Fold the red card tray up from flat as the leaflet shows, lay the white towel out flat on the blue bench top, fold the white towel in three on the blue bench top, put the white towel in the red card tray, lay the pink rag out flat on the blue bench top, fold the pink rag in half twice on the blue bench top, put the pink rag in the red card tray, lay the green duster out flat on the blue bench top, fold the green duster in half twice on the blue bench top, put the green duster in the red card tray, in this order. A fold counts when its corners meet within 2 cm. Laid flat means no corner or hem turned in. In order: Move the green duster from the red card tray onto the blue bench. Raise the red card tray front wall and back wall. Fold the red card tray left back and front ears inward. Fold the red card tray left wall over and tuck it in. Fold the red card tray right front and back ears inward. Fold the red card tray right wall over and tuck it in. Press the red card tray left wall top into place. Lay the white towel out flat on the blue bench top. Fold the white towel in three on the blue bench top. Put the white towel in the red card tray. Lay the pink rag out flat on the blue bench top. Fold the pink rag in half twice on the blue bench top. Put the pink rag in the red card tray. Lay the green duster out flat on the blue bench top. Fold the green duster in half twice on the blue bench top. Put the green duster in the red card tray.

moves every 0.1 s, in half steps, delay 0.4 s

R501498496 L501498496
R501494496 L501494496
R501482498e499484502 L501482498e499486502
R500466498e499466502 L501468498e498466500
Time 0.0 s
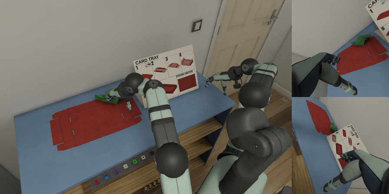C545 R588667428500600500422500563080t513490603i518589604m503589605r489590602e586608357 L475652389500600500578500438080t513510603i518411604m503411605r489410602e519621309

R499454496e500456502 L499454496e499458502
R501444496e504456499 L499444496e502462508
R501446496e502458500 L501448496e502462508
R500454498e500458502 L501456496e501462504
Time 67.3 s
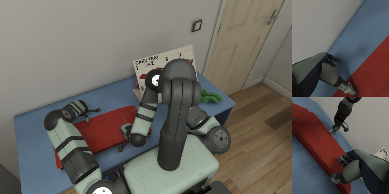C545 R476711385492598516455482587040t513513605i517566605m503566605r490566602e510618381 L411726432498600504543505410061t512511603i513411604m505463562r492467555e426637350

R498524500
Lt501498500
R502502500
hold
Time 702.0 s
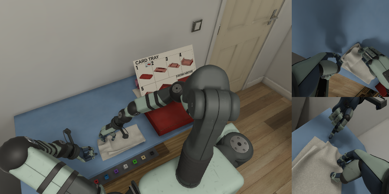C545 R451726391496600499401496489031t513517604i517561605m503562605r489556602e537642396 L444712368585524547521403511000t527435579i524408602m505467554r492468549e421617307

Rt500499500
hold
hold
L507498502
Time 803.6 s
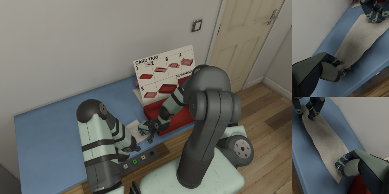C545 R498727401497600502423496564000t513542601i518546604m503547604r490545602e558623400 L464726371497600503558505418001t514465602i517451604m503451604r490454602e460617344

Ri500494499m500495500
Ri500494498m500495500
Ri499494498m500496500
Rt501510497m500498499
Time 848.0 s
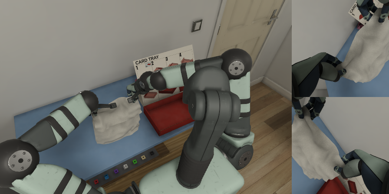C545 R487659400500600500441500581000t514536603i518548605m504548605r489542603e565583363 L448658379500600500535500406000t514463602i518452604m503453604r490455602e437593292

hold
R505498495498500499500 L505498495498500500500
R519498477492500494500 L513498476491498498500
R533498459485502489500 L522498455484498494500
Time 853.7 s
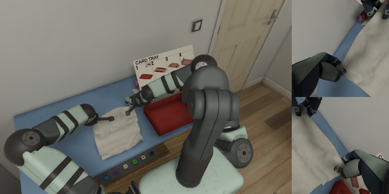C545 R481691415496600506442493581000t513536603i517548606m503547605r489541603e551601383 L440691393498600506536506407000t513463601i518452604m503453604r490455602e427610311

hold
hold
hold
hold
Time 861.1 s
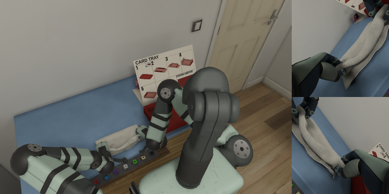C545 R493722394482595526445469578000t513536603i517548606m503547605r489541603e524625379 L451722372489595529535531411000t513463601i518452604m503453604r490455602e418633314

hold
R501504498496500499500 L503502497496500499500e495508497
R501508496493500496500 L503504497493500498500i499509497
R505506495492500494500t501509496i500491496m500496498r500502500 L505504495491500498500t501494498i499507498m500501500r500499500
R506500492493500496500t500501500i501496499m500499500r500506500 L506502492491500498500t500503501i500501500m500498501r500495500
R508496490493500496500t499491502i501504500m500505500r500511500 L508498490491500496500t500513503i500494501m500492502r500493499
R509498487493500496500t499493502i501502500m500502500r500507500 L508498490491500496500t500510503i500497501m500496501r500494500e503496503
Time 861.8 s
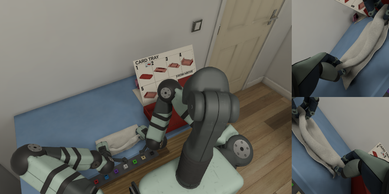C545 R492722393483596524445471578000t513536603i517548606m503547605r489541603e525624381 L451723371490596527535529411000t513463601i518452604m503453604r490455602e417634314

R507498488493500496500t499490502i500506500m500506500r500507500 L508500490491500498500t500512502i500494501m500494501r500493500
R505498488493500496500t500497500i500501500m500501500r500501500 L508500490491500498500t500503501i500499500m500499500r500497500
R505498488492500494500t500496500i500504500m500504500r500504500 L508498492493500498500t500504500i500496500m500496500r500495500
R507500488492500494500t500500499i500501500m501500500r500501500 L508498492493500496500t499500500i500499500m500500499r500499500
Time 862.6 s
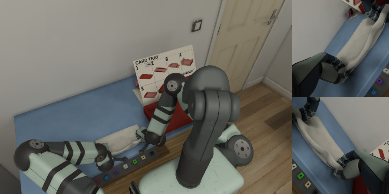C545 R494723389491599513443485581014t512526605i518553605m503553605r489553603e530620383 L453724368494599515536516408018t513476605i518446605m503445605r490445602e420631317

R507482494t500490500i500510500m500510500r500510500 L504484493493500498500t500510500i500491500m500491500r500491500
R503468503498500499500t500489500i500511500m500511500r500510500 L499470504t500509500i500491500m500491500r500491500
R500464506498500499500r500508500 L498462509498500499500
R498464509496500499500 L499462511r500497500
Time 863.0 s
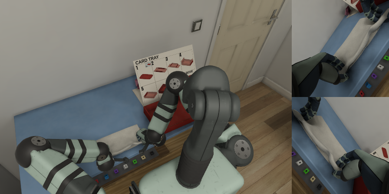C545 R496723386495600507443492581020t512523604i518556605m503556605r489556603e532619384 L455723364497600508536508407023t513478605i518443606m503442605r490442602e422628319

R498464509 L499464513498500499500
R496466507498500499500 L497468513496500499500t500501500
R497478503 L498480507
R500492500 L500492500
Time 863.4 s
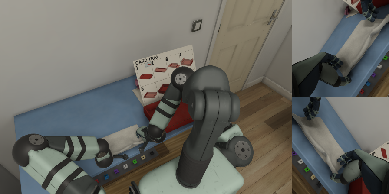C545 R496717387497600504442495582042t512512604i518567606m503567605r489567603e539612385 L455717365498600505536505407042t512488605i518433606m503433605r490432602e423622315

hold
hold
hold
hold
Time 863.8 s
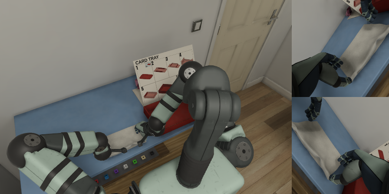C545 R495711388498600503442496582044t512511604i518568605m503568605r489568603e542608385 L454712367499600503536503407044t512489605i518433606m503432605r490432602e423618313

hold
R504500499
hold
R502498500
R502498500
hold
R507494511502494501500t500499500i500501500m500501500r500501500 L503502495498500500500
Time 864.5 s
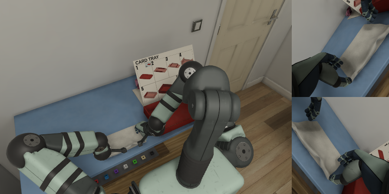C545 R495712389498600503442497582044t512511604i518568605m503568605r489568603e542609385 L454712367499600503536503407044t512489605i518433606m503432605r490432602e423618313

R512488530505482505500 L505508488493500498500
R518484545506474507500t500497500i500503500m500503500r500503500 L509514485491500496500
R521482552506472507500 L511514485489500497500
R519480553506472507500t501497500i500503500m500503500e616524545 L510514483489500497500
R518476549506474507500r500502500 L508516482488500495500e494514500
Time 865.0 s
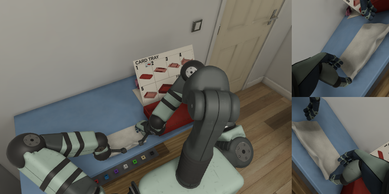C545 R496710392496600505438494578045t512510604i518568605m503568605r489569603e548608388 L454713366500600501536501407044t512489605i518433606m503432605r490432602e423618314

R519480551506472507500 L504518483491500496500
R518492555506470509500t500499500 L502520485
R519502561505468511500 L502520491
R522504564505468511500 L502520493
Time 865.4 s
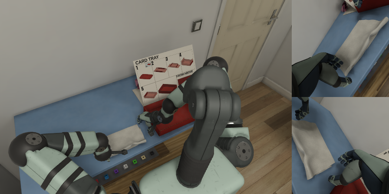C545 R500706403490599507424488563051t513508604i518571606m503571605r489571603e572612397 L456717362503600492536492407044t512489605i518433606m503432605r490432602e423620314

R524504562507468511500 L502520493
R523502558507468511500 L500520492
R523502558505470511500 L499506494502500501500
R525500560505470511500 L498482499507500502500
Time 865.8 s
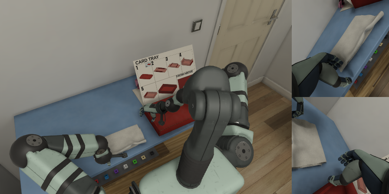C545 R503706417481598507412480544052t513507604i518572605m503572605r489572603e593622400 L456721360503599490536490407044t512489605i518433606m503432605r490432602e422623315

R522498546504476509500 L499466502511500503500
R511498520 L499460504511500503500
L499460502511500503500
R499498496500500500500 L496462501512500505500
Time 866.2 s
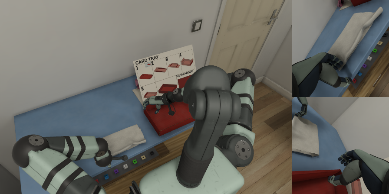C545 R508706431471596506407471521052t513507604i518572605m503572605r489572603e600629400 L456722360502600492536492407044t512489605i518433606m503432605r490432602e422624316

L498472500509500504500e502490491
hold
R500498498
hold
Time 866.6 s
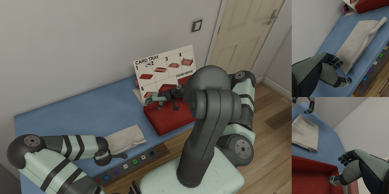C545 R510706433469595505406469516052t513507604i518572605m503572605r489572603e601630400 L455714361499600501536501407044t512489605i518433606m503432605r490432602e423619312

hold
hold
L499498496
R497498497 L499498494
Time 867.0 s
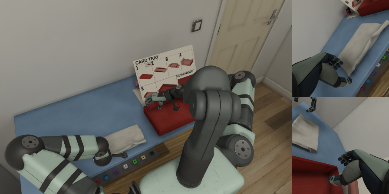C545 R510706433469595505406469516052t513507604i518572605m503572605r489572603e601630400 L455712362499600503536503407044t512489605i518433606m503432605r490432602e423618312

L499500496
R499498496
hold
hold
R483500484500512498500t500502500i500499500m500498500r500499500 L498502517t500501500i500499500m500499500r500499500
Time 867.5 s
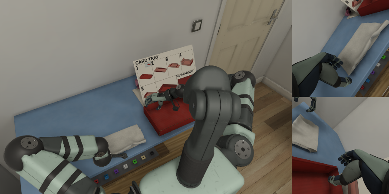C545 R509706433469595505406469516052t513507604i518572605m503572605r489572603e600630400 L455712361499600503536503407044t512489605i518433606m503432605r490432602e422618311

R466502469499526496500t500504500m500499500r500496500 L495504536t500502500
R458504463499530496500t500510500i500495500m500497500 L490508544500502500500i500498500m500498500r500498500
R456504464500530498500t500502500i500498500r500498500e459494510 L488510544500502500500
R458504465500530498500t500503500i500495500m500495500r500497500 L490510542500502500500t500502500i500498500m500498500r500498500
R464504470499530496500t500503500i500498500m500498500r500497500 L494508541500502500500
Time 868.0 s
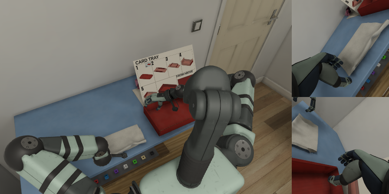C545 R507706431470595507407470522051t513507604i518571605m503571605r489572603e598629401 L454713364499600503536503407044t512489605i518432606m503432605r490432602e422619313

R473508474500526498500t500501500i500499500r500499500 L496508542t500502500i500498500m500498500r500498500
R481510480500520500500t500501500i500498500m500499500r500498500 L496506542500502500500t500502500i500498500r500498500
R490514484500518498500t500499500i500499500 L496506542
R492514484500518498500 L494504541500502500500
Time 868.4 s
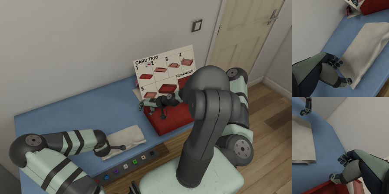C545 R498708424475596512414472543042t513513604i518567606m503567605r489568603e588626402 L452715374499600502535503406048t512491605i518430606m503430605r490430602e423622316

R489516480500518498500m500499500 L496502524e500514510
R488516478500518498500
R486514479500518498500 L500498498
R487516481500518498500
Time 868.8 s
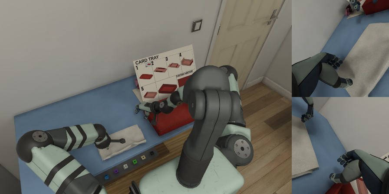C545 R494710421478596515422473557039t513514605i518566606m503566605r489566603e579626403 L451717384499600502534502406052t512493605i518428606m503429605r489428602e425624321

R488518484500518498500
R490516486500518498500 L501500498
R493508489 L501510498
R497502495500504500500 L501520498
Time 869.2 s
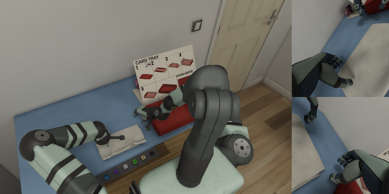C545 R491714417482597517430475567039t513513605i518566606m503566605r489566603e568626403 L450717386499600502533502406052t512493605i518428606m503429605r489428602e424625321

R501510498 L502526500
R504518499 L500526500500500500500
R502522501e501524506 L500526498
R500522500 L501522498
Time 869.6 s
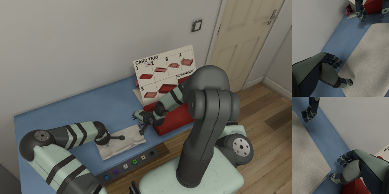C545 R489717414484597519437476574039t513513605i518566606m503566605r489566603e561628402 L450719386499600502533502406052t512493605i518428606m503429605r489428602e424627321

R500518500 L501514498
R500512500
R500510500
R500510500
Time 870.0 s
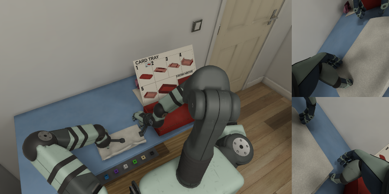C545 R489721415484597518438476574039t513513605i518566606m503566605r489566603e560632403 L450725386499600501533502406052t512493605i518428606m503429605r489428602e424631323

R500506500
Lt501501500
hold
hold
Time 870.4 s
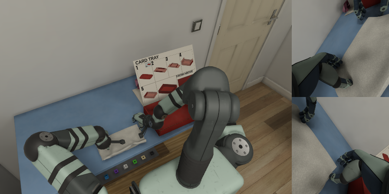C545 R489724415484597519437476574039t513513605i518566606m503566605r489566603e559634404 L450726386499600501533502406052t512493605i518428606m503429605r489428602e424631323

L502502500
L502504500
R500502502
R498502507t499499500
R496502509
R496502509
R498502507
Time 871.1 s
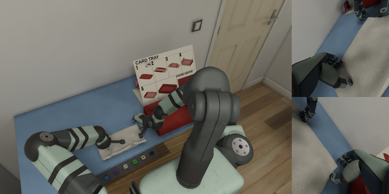C545 R489725415484597519437476574039t513513604i518566606m503566605r489566603e559634404 L450726386499600501533502406052t512493605i518428606m503429605r489428602e424631323

R497502505 Lt501501499
R496502507
R496502507
R499502504 Lt502500500
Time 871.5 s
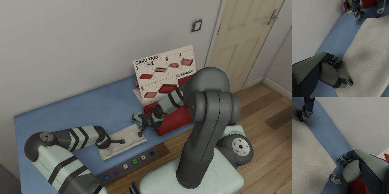C545 R488725417484597518437476574040t512513604i518566606m503566605r489566603e559634404 L450726386499600501533501406052t512493605i518428606m503429605r489428602e424631323

hold
Rt501501500 Lt502500501
hold
hold
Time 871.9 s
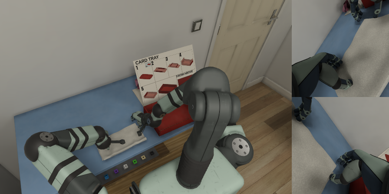C545 R487725418484597518437476574040t512513604i518566606m503566605r489566603e559634403 L450726386499600501533502406053t512494604i518428606m503429605r489428602e424631323

hold
R503502497502494501500t500502500i500498500m500498500r500498499
R504504493502490501500t500505500i500495500m500495500r500495499
R506504492502488501500i500494500r500495500
R508504492503488503500t500504500i500494500m500495500r500495500
R508504492503488503500t500503500i500494500m500495500r500495500
R506504492500488502500t500503501m500495500r500496500
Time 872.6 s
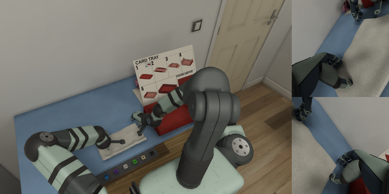C545 R487725418483597519435475572037t513514604i518565606m503565605r489565602e560634404 L450726386499600501533501406053t513494604i518428606m503429605r489428602e424631323

R503504495494486491500 Lt502500501
R500504500485486481500t500498501i500498500m500499500r500498500
R496506501482488478500t501511497i499490498m500495499r500495500
R496506501482490478500t502522491i499483494m500492497r500492500
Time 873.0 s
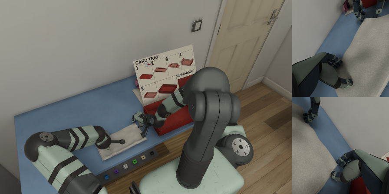C545 R488725417480596518430473566024t513521604i518557606m503558605r489558602e563633404 L450726386499600501533501406053t513494604i518428606m503429605r489428602e424631323

R498502500488494486500t501518494i499487496m500493498 Lt501498500i500502500m500501500r500503500
Rt500506498i500495498m500497499r500494500 Lt501491499i500505500m500503500r500506500
R502498500t500498501i500499500m500500501 Lt501484498i500509499m500505499
Rt500496502i500499501r500497500 Lt501483498i500509499m500505499r500504500
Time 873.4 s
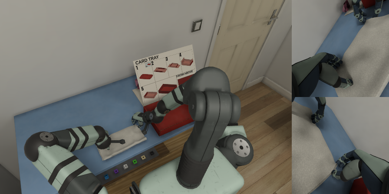C545 R488726416492599506421490561012t513528603i517551605m503554605r489554602e561630403 L450726386499600501533501406052t513493605i518428606m503429605r489428602e424631323

Rt500495502i500500501m500501501 Lt501488499m500506500r500505500
Rt500496502r500498500 Lt500495500i500504500m500505501r500507500
Rm500500501r500498500 Lt500499500m500505500r500508500
R500500500t500497501 Lt500501500i500502500m500504500r500507500
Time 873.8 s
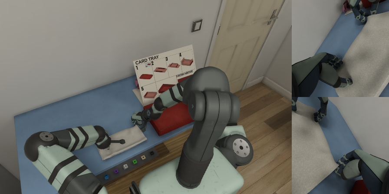C545 R488726416496600503420495560001t513535601i517547604m503549604r489547602e560629403 L450726386499600501533501406040t513486604i518434605m503432605r490433602e424631323

Lr500505500
Rr500499500
Lt500502500r500502500
Rt500498501 Lt500502501
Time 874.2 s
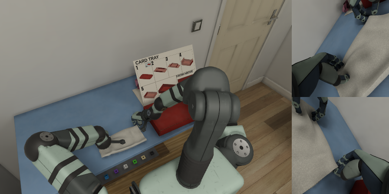C545 R488726416495600503420495560005t513530603i517547604m503550605r489545602e560629403 L450726386499600501533501406028t513479604i518439605m503438605r490440602e424631323

R501496498 Lt500503501i500499501m500499501r500499500
R501490496 Lt499507501i500494501m500494501r500492501
R503490497t500499500i501502501m500501500r500501500 Lt499505501i500496501m500496501r500492500
R511494501t500497500i501505501m500503500r500506500 Lt500509501i500493500m500493500r500489500
R516496504t500498500i500506501r500508500 L501502496t500505501i500499500m500499500r500496499
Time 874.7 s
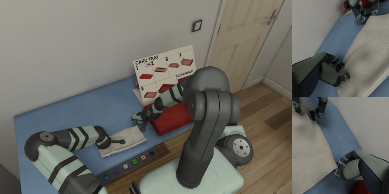C545 R488726417495600503420495560007t513528604i517547604m503550605r489544602e560629403 L450726386499600502533502406028t513480604i518440605m503440605r490444602e424631323

R516496506t500495500i500509500m500507500r501509499 Lt500508500i500496499m500496499r500495500
R516490504t500499500i500504500m500503500r500507500 Lt500506500i500500499m500500499r500499500
R513480501t500496500i500505500m500505500r500508500 Lt500510500i500496500m500496500r500496500
R510472498t500498500i500502500m500501500r500504501 L499490496t500513500i500494500m500494500r500494500
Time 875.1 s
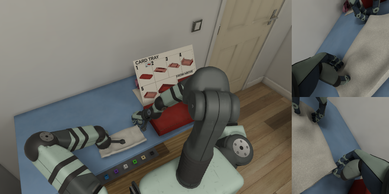C545 R489725417496600503420495560012t513526604i518550605m503551605r489547602e562628403 L450726386499600502533502406037t513484604i518434606m503434606r489434602e424631323

R507468496t500495500i500505500m500505500r500506500e516484498 L501470498t500515499i500492500m500492500r500492500
R512466497502498501500t500498500i500502500m500502500r500502500 L502456500t500509500
R520466497503496505500t500495500i500505500m500505500r500505500 L501452498t500501500i500497500
R526468498506494507500t500498500i500502500m500502500r500502500 L501456487t500496500
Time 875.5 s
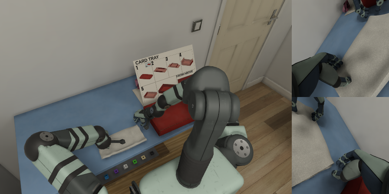C545 R492722418495600503420494560021t513523604i518556605m503557605r490556602e566625402 L450726386499600501533501406046t512490604i518431605m503432605r489431602e424631323

R526466498506492509500t500495500i500505500m500505500r500505500 L500464475t500496500
R524466498506492509500t500498500i500502500m500502500r500502500 L500470467
R524466498506492509500t500495500i500505500m500505500r500505500 L501472463
R518472498504494507500t500495500i500504500m500504500r500505500 L501478471
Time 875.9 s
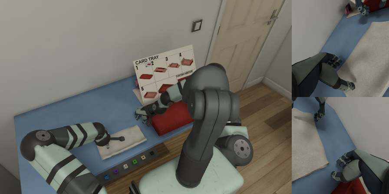C545 R495715417493600505419491558029t512519604i518561605m503561605r490561602e573621401 L450717386499600502533502406063t512500604i518425605m503425605r489424602e424624320

Rm500504500r500504500 L502490485
R502498500i500502500 L501498496e496506499
R500500500500500500500
hold
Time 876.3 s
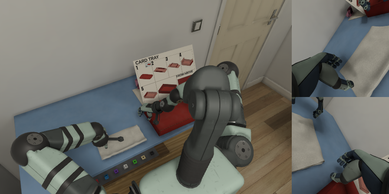C545 R500708417486599509416483552037t512515604i518565605m503565605r490565602e584619400 L450711379499600502533502406060t512498604i518425605m503425605r489424602e423619313

hold
hold
hold
R501498498 L502498500
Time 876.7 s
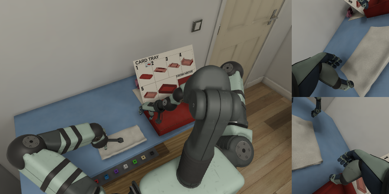C545 R500707418485598509416483552043t512512604i518567605m503568605r490568602e584619400 L450710378499600501533502406060t512498604i518425605m503425605r489424602e422620313

L502498500
hold
hold
L486496503508510500500t500499500i500501500
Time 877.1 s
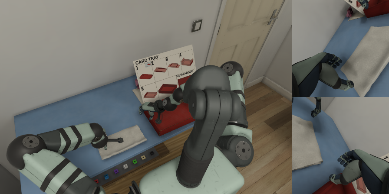C545 R500707417485598509416483552043t512512604i518567605m503568605r490568602e585619400 L450710378499600502533502406060t512498604i518425605m503425605r489424602e422620313

L472494511517520502500t500498500r500501500
L464496513519524501500m500501500
L464498513519524501500t500498500i500501500m500502500
L464496513519524501500i500501500r500501500
L464496513519524503500t500498500i500502500r500501500
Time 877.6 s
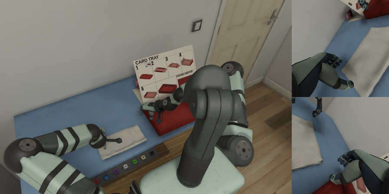C545 R501707418485598509416483552043t512512604i518567605m503568605r490568602e585619400 L447709380499600508526508404059t512497604i518425605m503425605r489424602e418623307

R504500499 L465494515521524503500r500502500
L465494515521524501500i500502500m500501500
L464496513519522501500
L467498515519522501500r500501500
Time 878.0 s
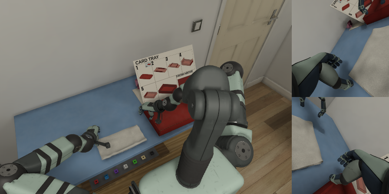C545 R500707417485598509416483552043t512512604i518567605m503568605r490568602e585619400 L439709384500598522508521403056t513495604i518426605m503426605r489425602e412632294

L469504516520524499500
L469508518519524495500m500501500
L469512518519524493500
L471512517521524493500
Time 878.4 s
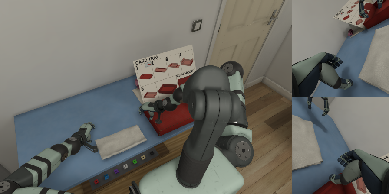C545 R500707417485598509416483552043t512512604i518567605m503568605r490568602e585619400 L431708388504593535491536407054t513494604i518428605m503427605r489427602e410638287

L471512517521524493500
L472512519519524493500
L471514517519524493500
L471514517521524493500
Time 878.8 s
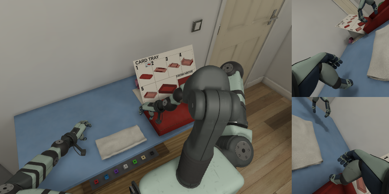C545 R500707417485598509416483552043t512512604i518567605m503568605r490568602e585619400 L424710392516587547477550416053t513494604i518428605m503428605r489427602e409645289

L471512517519524493500
L473510515517522494500
L485508508511514495500
L498504500504504499500
